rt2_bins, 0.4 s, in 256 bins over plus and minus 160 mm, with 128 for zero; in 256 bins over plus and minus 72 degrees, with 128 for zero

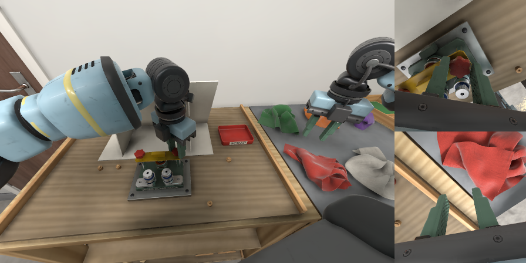R 381 -466 1002, 0 0 -100, -71 -70 0, 34. L 481 -63 974, 0 0 -100, -86 -51 0, 30. Base. Camera 203 -28 1290, 71 -25 -66, -33 -94 0

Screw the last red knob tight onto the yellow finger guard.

0 128 128 128 128 128 128 176 129 128 128 128 129 125 255 128 128 128
